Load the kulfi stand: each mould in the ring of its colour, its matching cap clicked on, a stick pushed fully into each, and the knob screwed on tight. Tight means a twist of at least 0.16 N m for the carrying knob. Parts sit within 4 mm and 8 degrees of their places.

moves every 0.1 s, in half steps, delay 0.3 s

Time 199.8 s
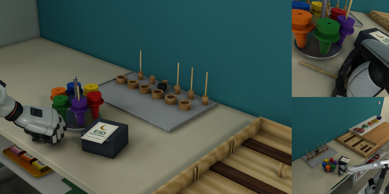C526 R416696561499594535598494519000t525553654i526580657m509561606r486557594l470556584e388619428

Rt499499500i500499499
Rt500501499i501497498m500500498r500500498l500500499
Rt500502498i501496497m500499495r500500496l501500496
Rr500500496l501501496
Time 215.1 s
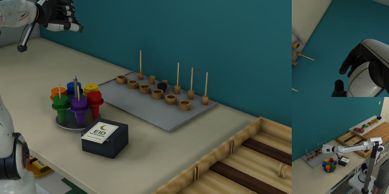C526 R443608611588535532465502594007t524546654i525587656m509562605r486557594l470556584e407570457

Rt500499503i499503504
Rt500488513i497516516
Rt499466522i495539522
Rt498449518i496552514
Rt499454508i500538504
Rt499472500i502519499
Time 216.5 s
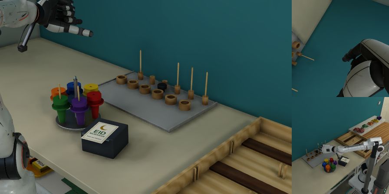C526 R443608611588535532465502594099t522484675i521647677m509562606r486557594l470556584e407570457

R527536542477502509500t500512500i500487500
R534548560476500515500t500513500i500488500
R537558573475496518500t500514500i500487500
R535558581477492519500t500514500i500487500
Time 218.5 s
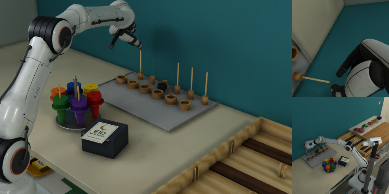C526 R489648682555568549435497576010t522542676i522585678m509562604r486557593l470556584e433593534

Rt500502500i500501500m501500500r500501500l501500500
Ri500499500
R499498498t500505499i500496499m500500497r500500497l501500497
Rm500499495r500500496
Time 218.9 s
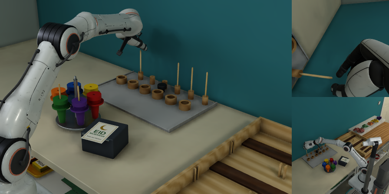C526 R494652687554565554434493575008t521544676i522584678m508562605r486557594l469556585e437598537

Rt500500501i500503500m499500501r500500501l500500501
Rt500497501i499506501r500500503
R499496496
Rm500500501
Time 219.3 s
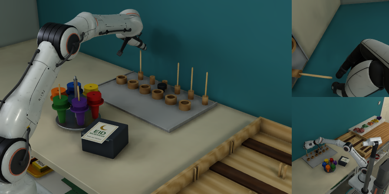C526 R493651687554565554434492575000t522550675i523580677m509562602r486557591l470556582e437598537

hold
hold
R499504498
R497512497
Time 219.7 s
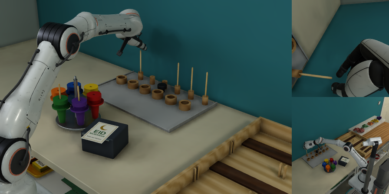C526 R493651686554565554434492575006t521547676i522585678m509562606r486557594l470556585e436597537

R495524495
R497532495
R497528495
R499518498
hold
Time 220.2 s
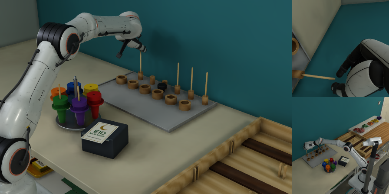C526 R493655686554565554434492575006t521547676i522586678m509562606r486557594l470556585e436598537

R501500496
R501498496
hold
Rt500502500i500499500
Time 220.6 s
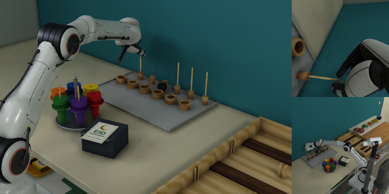C526 R492659686554565554434492575006t521547676i522586678m509562606r486557594l470556585e436598537

Rt500505500i500497500
Ri500496500
Rt500504500
Rt500504500i501496500
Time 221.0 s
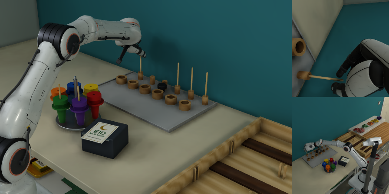C526 R493659686554565554434492575004t522549676i522585678m509562606r486557594l470556585e437598537

Ri501496500
Rt500504500
Rt500504500i500496500
Rt500502499i500498499m500500499l500500499
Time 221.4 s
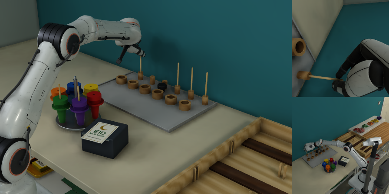C526 R493659686554565554434492575000t522554676i523580678m509562606r486557594l470556585e437598537

Rt500503498i500496498m500500496r500500496l501500496
R499496498m500499495
R500486498t501506499i501495499m500500495r500500496l501501496
R501474496m500500495r500500496l501501496
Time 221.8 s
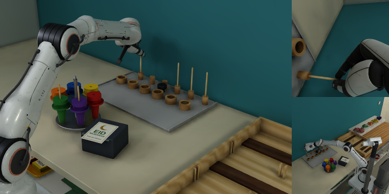C526 R493659686554565554434492575000t522554676i523579678m509562604r486557593l470556584e437598537

R501458494m500500496r500500496
R501448494t500505499m500500496r500501496l500501497
R501454496m500501496l500501498
R500470498
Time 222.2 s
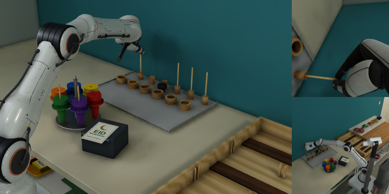C526 R493655686554565554434492575000t522555677i523578678m509562598r486557587l470557578e436597536

R500484498r499502498
hold
hold
hold
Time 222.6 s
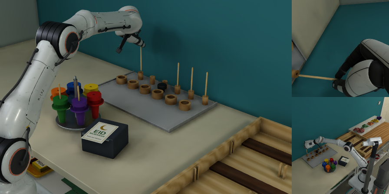C526 R493648686554565554434492575000t521555677i523578678m509563594r486558585l470558577e436596536

R499488496
R497478489498502501500
R488474474489504503500
R478476457482506506500
R470478437475510510500
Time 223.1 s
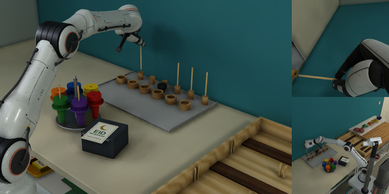C526 R493647686554565554434492575000t521555677i523578678m509563594r486559584l469558576e436596536

R468478422468512513500
R465476417466514512500
R464474415467518510500
R461476416467522506500
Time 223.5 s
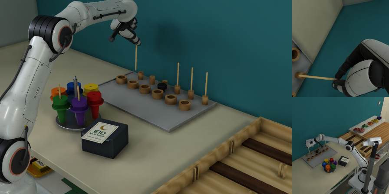C526 R487643675552575541438500579000t521555677i523578678m509563594r486559584l469558576e432591531

R459478418470526503500
R457482417473530500500
R457482415478530497500
R463482419484532492500
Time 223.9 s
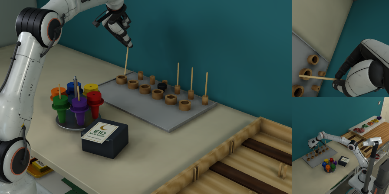C526 R478638654552585513451517586000t521555677i523578678m509563594r486559584l469558576e425582523

R468482422486534488500
R463484425491534487500
R459484426496534484500
R459484426502532482500t501505498
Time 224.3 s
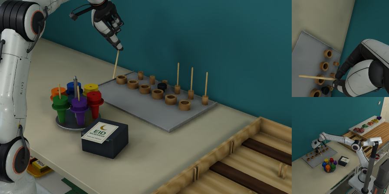C526 R472635637556583493471527592000t521555677i523578678m509563594r486559584l469558576e418576515

R464484429509530482500
R468484430513528483500
R473484434515526483500
R475486436517526482500
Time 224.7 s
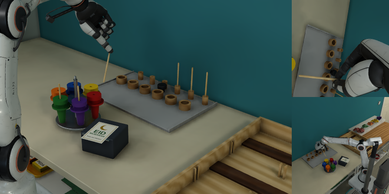C526 R463631619562576479500527596000t521555676i523578678m509563594r486559584l469558576e409570498

R474488438519524482500
R471490441519524480500
R471492443519524480500
R474496448516520484500
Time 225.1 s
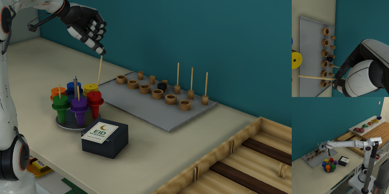C526 R459628607566571477519514597000t521555676i523578678m509563594r486559584l469558576e406568486

R482500456512516486500
R489510468506512491500
R494518482501508496500
R498514491
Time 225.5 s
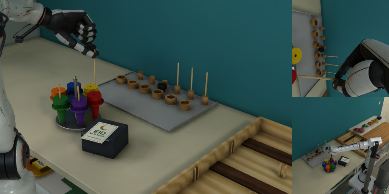C526 R453626594572565477535494593000t521555676i523578678m509563594r486559584l469558576e406567474

hold
hold
hold
hold
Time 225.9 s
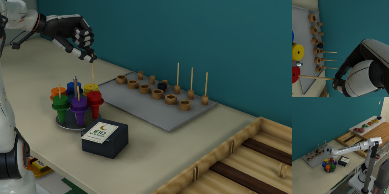C526 R452629592573564476538492592000t521555676i523578678m509563594r486559584l469558576e406567473

R502500499
R502502499
hold
R502500499
hold
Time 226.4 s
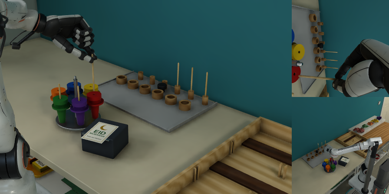C526 R452629592573564475538493592000t521555676i523578678m509563594r486559584l469558576e406567474

hold
R501502496504500501500
R503508495506500501500
R503514495506500501500
R501518496
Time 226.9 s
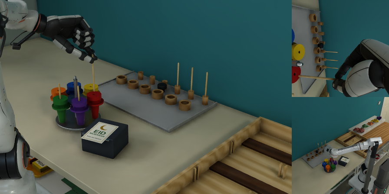C526 R452629592573564475538492592000t521555676i523578678m509563594r486559584l469558576e406567474

R501518496502500500500
R501512496t502505499
hold
hold
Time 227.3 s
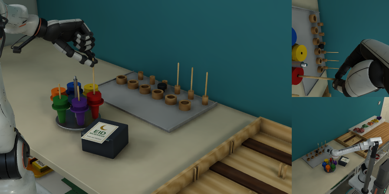C526 R452633591572566477538490592000t521555676i523578678m509563594r486559584l469558576e406567473

hold
R500510498
R499522498
R499534498
